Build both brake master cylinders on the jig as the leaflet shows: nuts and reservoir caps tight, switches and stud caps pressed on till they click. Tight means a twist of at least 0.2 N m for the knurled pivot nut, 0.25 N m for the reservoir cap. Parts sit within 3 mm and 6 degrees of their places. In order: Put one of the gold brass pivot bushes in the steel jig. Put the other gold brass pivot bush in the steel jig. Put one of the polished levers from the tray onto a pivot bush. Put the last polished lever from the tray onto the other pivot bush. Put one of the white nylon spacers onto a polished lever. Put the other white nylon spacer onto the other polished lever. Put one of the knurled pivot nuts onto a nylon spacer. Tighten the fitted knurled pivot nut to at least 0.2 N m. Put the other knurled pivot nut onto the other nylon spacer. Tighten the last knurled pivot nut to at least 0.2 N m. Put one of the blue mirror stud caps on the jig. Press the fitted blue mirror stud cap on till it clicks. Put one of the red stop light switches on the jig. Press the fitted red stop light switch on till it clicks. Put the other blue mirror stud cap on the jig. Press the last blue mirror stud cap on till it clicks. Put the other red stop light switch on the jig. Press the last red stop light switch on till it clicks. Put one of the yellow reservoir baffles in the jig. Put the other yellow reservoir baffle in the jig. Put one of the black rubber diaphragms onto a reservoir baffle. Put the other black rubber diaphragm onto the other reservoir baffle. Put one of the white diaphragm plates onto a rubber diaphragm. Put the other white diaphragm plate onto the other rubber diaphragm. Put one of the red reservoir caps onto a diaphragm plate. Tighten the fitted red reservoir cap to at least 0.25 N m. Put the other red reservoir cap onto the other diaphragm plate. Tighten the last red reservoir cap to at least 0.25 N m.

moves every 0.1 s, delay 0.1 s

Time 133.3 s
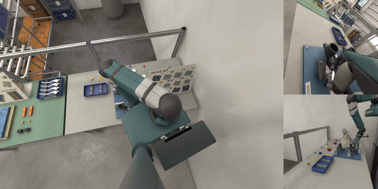C568 R473750317509599493421511560005t518532607i518560608m506545565e458618333 E475568

Rt500498500i500502500
Rt500495500i500505500
Rt499492501i499510500m500499502
Rt500495500i499510499m500499505
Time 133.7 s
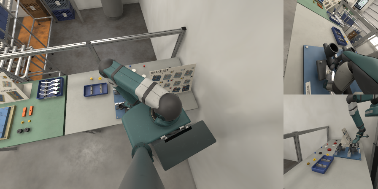C568 R473750317509599493421511560013t518527607i518565608m506544565e458618333 E475568

Rm500499507
Rt500500499i499503500m500500506
R500495500m500500504
R501485500m500500503
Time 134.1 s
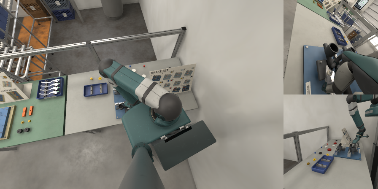C568 R473749317508599493421511560017t517525606i517571607m506543573e458617333 E475568

R500475500i500499500
R499466501i500498500
R499465501
R500471500
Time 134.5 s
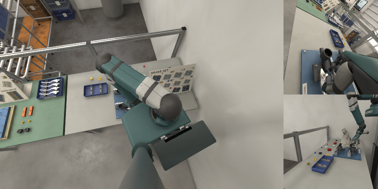C568 R472737317509599494421511560016t517525606i517569607m506543574e458604333 E475568

R501481499
R500491499
hold
hold
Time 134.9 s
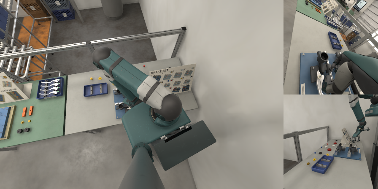C568 R473732317509599493421511560016t517525606i517569607m506543574e459599332 E475568

hold
Rt500500501i500501502
Rt500495509i498508511
Rt502481517i498522517
Rt499470515i499529513
Rt500471507i501523505
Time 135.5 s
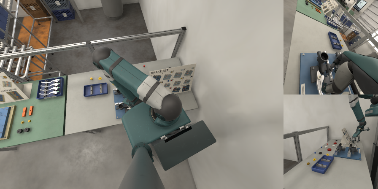C568 R473732317509599493421511560036t518513620i515586623m506543574e459599332 E475568

Rt498481500i501511500
Rt498491499i500506499
hold
hold
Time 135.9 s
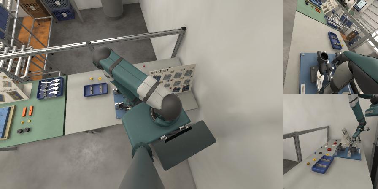C568 R473732317509599493421511560072t515488623i515606624m506543574e459599332 E475568

hold
R501500504498502498500t500516502i500489502
R502500510496504495500
R506499522496509494500t500514501i500486501
R511499532496513495500t500509499i500489499
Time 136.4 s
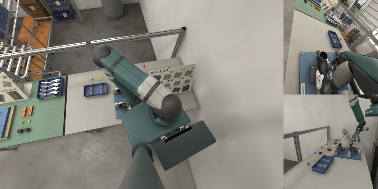C568 R473732320513599489424516563052t515502625i515595626m506543574e463595336 E475568

R517499537497516497500t500509499i500490499
R521499537498516498500t500511500i500489500
R527498534499517499500t500502500i500497500
R533498529500517499500t500505500i500494500m500500498
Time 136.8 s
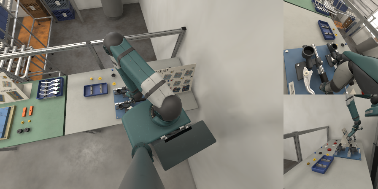C568 R482731336512597482444522580033t516514625i515580625m506543574e477590348 E475568

R539500519500517499500t500502500i500495500m500501500
R543502510500517499500
R545505502499517499500t500503500m500500501
R545507497499516499500i500497500
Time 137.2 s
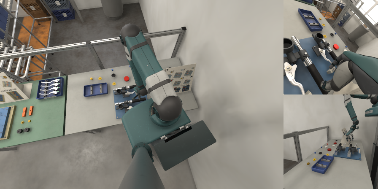C568 R498732340508597478465524591029t515516625i515576625m506544574e495592359 E475568

R543510492499516499500t500507499i500493499m500500497
R542513490499517499500t500502500i500498500m500500499
R540514488500517500500i500502500m500500501
R537514487500517500500
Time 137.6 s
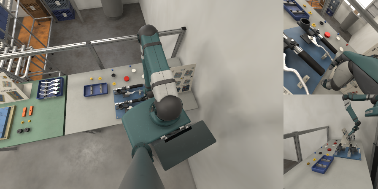C568 R513736337503597475486525596023t515520624i515572625m506544573e515602365 E475568

R535515487500517500500
R533516487501516499500
R531515486502516499500
R529514486503516499500
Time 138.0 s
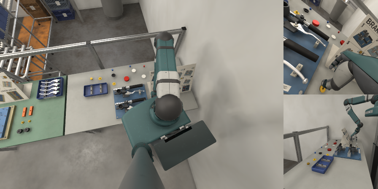C568 R528743330496597476512524596025t515519624i515575625m506544574e536614366 E475568

R527513486505516498500
R523511486507514498500
R516508489509510497500
R510505492509506496500
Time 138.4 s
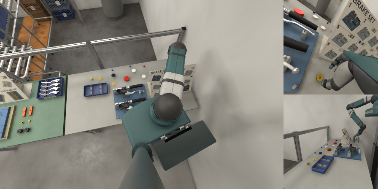C568 R537748326495599487532514594025t515519624i515575625m506544574e552627361 E475568

R505506496507503497500
R502508499
R501508500502500499500
R500506500
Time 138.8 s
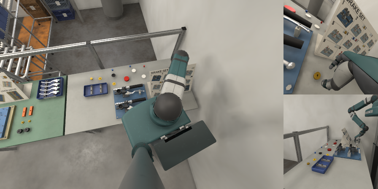C568 R538751325498600494535507593025t515519624i515575625m506544574e555634358 E475568

R500503500500500500500
hold
hold
R500500501
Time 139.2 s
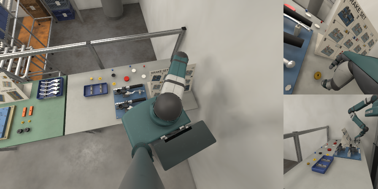C568 R538752325498600494535507593025t515519624i515575625m506544574e555634358 E475568

hold
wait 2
R493510500500496500500
R487520501500492500500
R489523501500494500500
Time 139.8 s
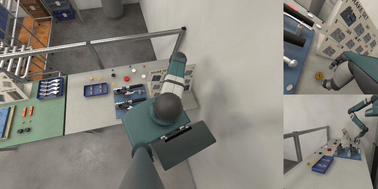C568 R536756325498600494530507595025t515519624i515575625m506544574e550638359 E475568

R495520501
R499515500
R500511499
R500507500
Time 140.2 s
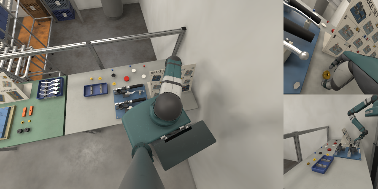C568 R534763326498600494528507596025t515519624i515575625m506544574e547643358 E475568

hold
R500501500
hold
R500502500
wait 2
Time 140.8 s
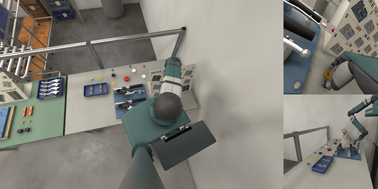C568 R535764326498600494528506596025t515519624i515574625m506544574e548644357 E475568

R500500499
R500499499i500501501
R500499500
Ri499501501
R499500499
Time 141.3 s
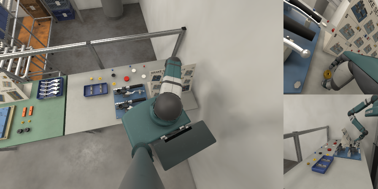C568 R535763325498600494528507596026t515519624i515576626m506544574e548643357 E475568

R499500498
hold
R500501499i500499499
Ri500498499
hold
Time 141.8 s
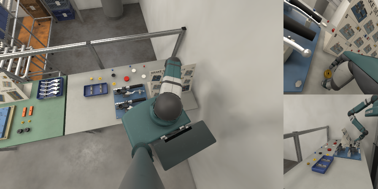C568 R534763325498600494528506596026t515519624i515576625m506544574e548644357 E475568

Rt500505500i501494500
hold
Rt499505500i500495500
Rt500504500i500494500
Rt500504500i500495500
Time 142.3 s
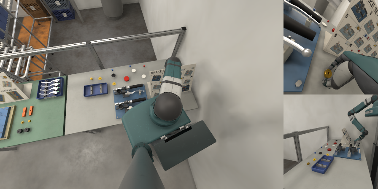C568 R534763325498600494528507596017t515524625i515570626m506544574e548644357 E475568

Rt500505500i500494500
Rt500505500i500494500
Rt500502500i500499500
Rt500504498i500494498m500500499
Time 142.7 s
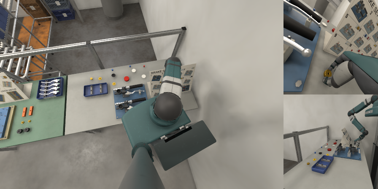C568 R535763325498600494528507596012t515528625i515566626m506544574e548644357 E475568

Rt501509497i502490497m500500497
Rt501513496i502486496
Rm500500497
Rm500500497
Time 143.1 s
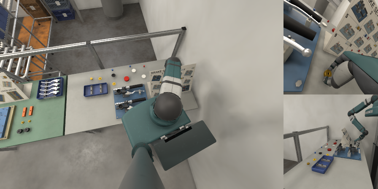C568 R534764325498600494528507596010t515529624i516564625m506544571e548644357 E475568

Rm500500497
Rm500500497
hold
Rm500500497
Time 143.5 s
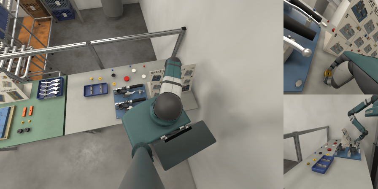C568 R534763325498600494528507596010t515529624i515564625m507544567e548644357 E475568

hold
Rm500500497
hold
Rm500501498
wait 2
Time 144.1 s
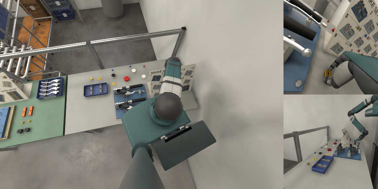C568 R534763325498600494528507596011t515529624i515564625m507545564e548644357 E475568

R499488500
R498476501500498500500
R492467507500494500500
R486464516500489500500
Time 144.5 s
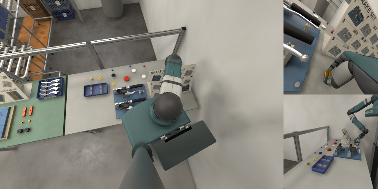C568 R533755326498600494524507597011t515529624i515564625m507545564e545637361 E475568

R479466521501486500500
R474471524501484500500
R470474526501483500500
R467475527502483500500
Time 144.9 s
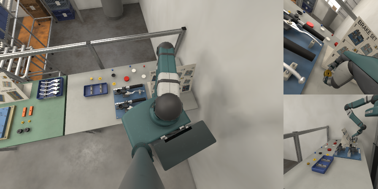C568 R523742336500600495502505600011t515529624i515564625m507545564e528619366 E475568

R464475527502484501500
R461476525501484501500
R459478522501484500500
R457480518501484500500
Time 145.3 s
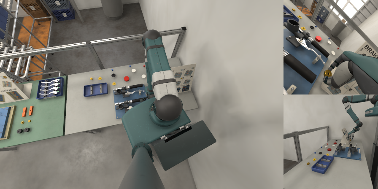C568 R508732347501600497478503597011t515529624i515564625m507545564e508601364 E475568

R454484512500485501500
R452489508499485500500
R450493507499484500500
R448497506499485500500
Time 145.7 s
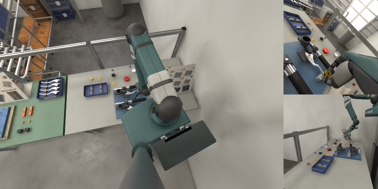C568 R488727351502600496456504590011t515529624i515564625m507545564e490590356 E475568

R448504505498486500500
R451510504497488499500
R461516503498491499500
R473520502500494500500
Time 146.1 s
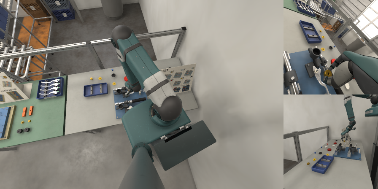C568 R468732354505600494441508580011t515529624i515564625m507545564e478589348 E475568

R486521501
R495518500500499501500
R498512499
R499506499
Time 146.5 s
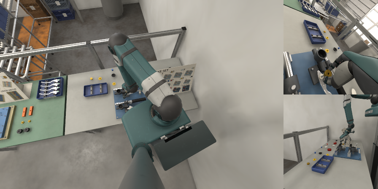C568 R465739354504600494439507579011t515529624i515564625m507545564e475597348 E475568

R500502500
R501501500
R501501500
hold
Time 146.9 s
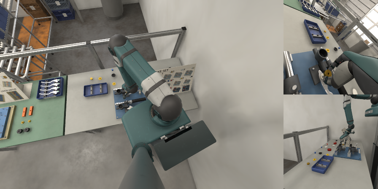C568 R465739354504600494439507579011t515529624i515564625m507545564e475598348 E475568

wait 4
R501500499
hold
R501500500
hold
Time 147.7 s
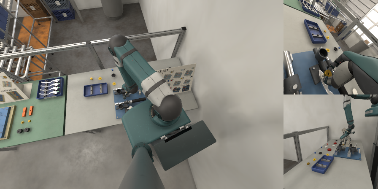C568 R465739353504600494439507579011t515529624i515564625m507545564e474598348 E475568

R500500500500500500500
R500500500
R500501500
R500502499
R500504499500499500500
R500505500
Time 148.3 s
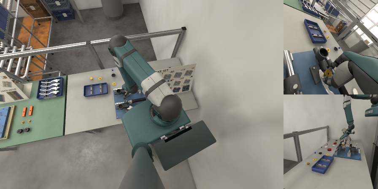C568 R465740353504600495439507579011t515529624i515564625m507545564e474599348 E475568

R499505500
R499504500
R500503500
R500503500
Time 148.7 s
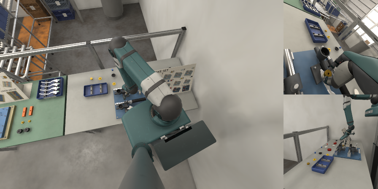C568 R465742353504600495439507579011t515529624i515564625m507545564e474601348 E475568

R501504500
R501504500
hold
hold
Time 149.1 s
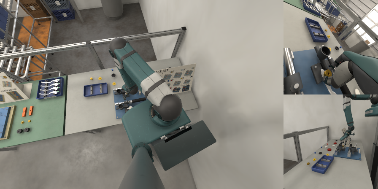C568 R465744353504600495439507579011t515529624i515564625m507545564e474602348 E475568

hold
R500500500t500506499i501493498
Rt500499500i500499500
Rt500498500i500502500
Rt500496500i500504500
Rt500492500i500509500m500500502
Rt500493500i500509500m500499506
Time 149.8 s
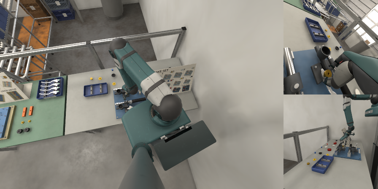C568 R465744353504600495439507579018t515524624i515569626m507545564e474602348 E475568

Rt500496500i500505500m500498507
Rm500499507
R500500500501500501500m500500505
R501501500503500502500
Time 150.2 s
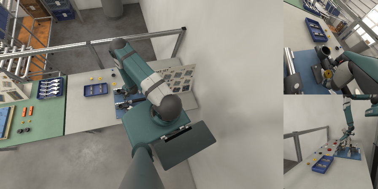C568 R465744353504600495439507579024t515520624i515574626m507543572e474603348 E475568

R501502499504500503500
R501502499503500503500
hold
R501500500501500501500
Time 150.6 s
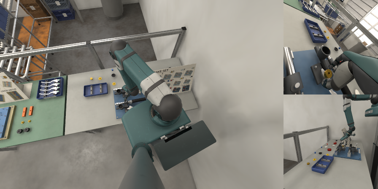C568 R465744353501600499439501579024t515520624i515574626m507544574e474605349 E475568

hold
R500500500
hold
hold
hold
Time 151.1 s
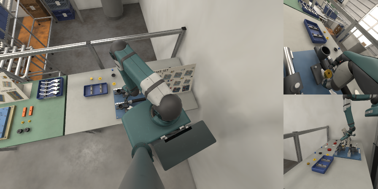C568 R465744353500600500439500579024t515520624i515574626m507544574e474606349 E475568

hold
Rt500504500i500495500
hold
Rt500504500i500495500
Rt500504500i500494500
Ri500494500
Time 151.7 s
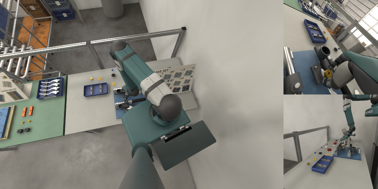C568 R465744353500600500439500579015t515525624i515567626m507544574e474606349 E475568

Rt500503500i500494500
Rt500503500i500494500
Rt500504500i500499499
Rt499500500i501496499
Rt500505499i501491498
Rt501509497i502486496m500500497
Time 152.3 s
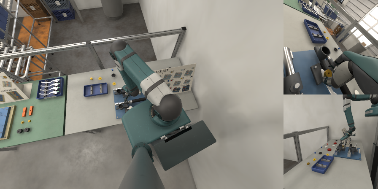C568 R465744353500600500439500579011t515528624i515563626m507544573e474606348 E475568

Rt501512496i502484495
Rt501512497m500500497
Ri502486496m500500497
Rm500500497
R501500500m500500497
hold
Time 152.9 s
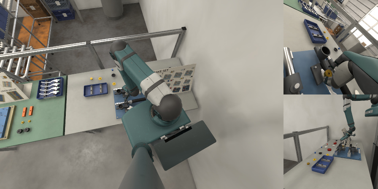C568 R465744354500600500439500579011t515528624i515563626m507544567e474606349 E475568

Rm500500497
hold
Rm500500497
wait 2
Rm500501498
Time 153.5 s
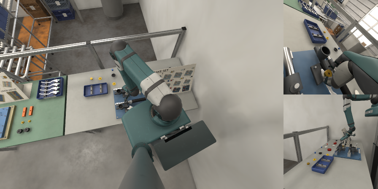C568 R465744354500600500439500579011t515528624i515563626m507545563e474606349 E475568

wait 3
Rt501507498i501493498m500500501
Rt500496500i500504500m500500502
Rt498495500i501505500m500499503
Rt493497500i507502500m500499503
Rt487502500i512498500m500500503
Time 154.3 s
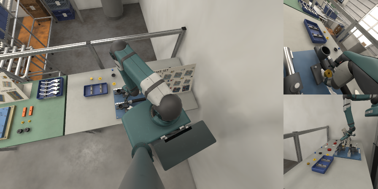C568 R465744353500600500439500579016t514524624i516567626m507544565e474606349 E475568

Rt486506500i514494500
Rt490508500i509493500m500500502
Rt499510500i501491499
Rt507513499i494487497
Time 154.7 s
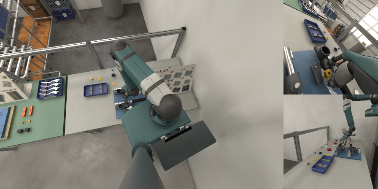C568 R465744354500600500439500579005t499532624i530559626m507544568e474606349 E475568

Rt511514498i492486495m500500501
Rt512508499i494489496
hold
Rt512508498i495489496
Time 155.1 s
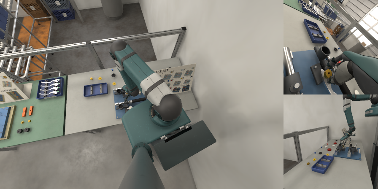C568 R465744354500600500439500579003t503533624i528558626m507544569e474606349 E475568

Ri494489496
Rt512510497i493489495
Rt512511497
Rt512512496i495488495m500500501
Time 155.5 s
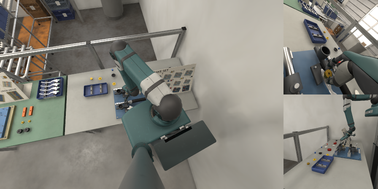C568 R465744354500600500439500579007t506530624i524561626m507544569e474606349 E475568

Rt511513496i496487495
hold
Rt501499500i498501500
Rt500496500i500504500
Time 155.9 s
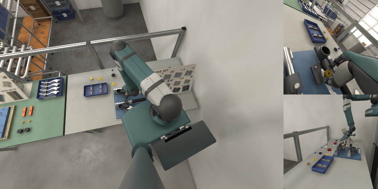C568 R465744353500600500439500579011t512528624i518563626m507544570e474606349 E475568

Rt499495500
Rt496498499i504502499
Rt491501500i508498500
Rt489505500i511495500
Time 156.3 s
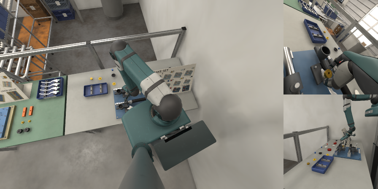C568 R465744353500600500439500579016t508525624i523566626m507544570e474606349 E475568

Rt490507500i509494500
Rt497508500i503492499
Rt505511499i497489498
Rt511514498i493486496
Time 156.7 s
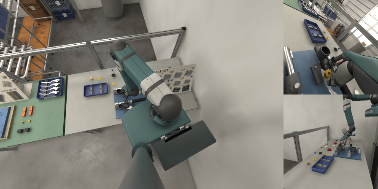C568 R465744354500600500439500579005t499532624i530559626m507544570e474606349 E475568

Rt512509499
hold
Ri494490496
hold
